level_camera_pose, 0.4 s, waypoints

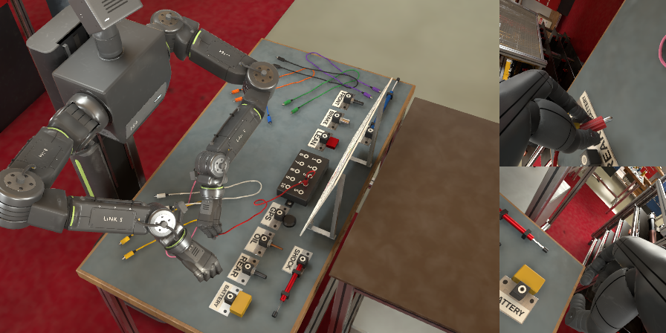R -141 1183 629, 0 100 0, 89 0 -47, 5, tips 15 26 91, 15 52 92, 5 37 62, -8 34 56, -18 32 50. L -134 1283 794, 28 94 -16, 43 3 90, 2, tips 12 -28 106, 13 -47 106, 6 -37 56, -8 -34 50, -18 -34 46. Base. Camera 1381, -2 78 63, 100 3 0
R465796407500600500589500453005t500500500i500500500m500500500r500500500l500500500 L466821448528594484543503590002t500500500i500500500m500500500r500500500l500500500 B500500500

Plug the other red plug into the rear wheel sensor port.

Ri500501500m499500500r499500500 L476820443551572453565503576000t501490497i501508498l500500499
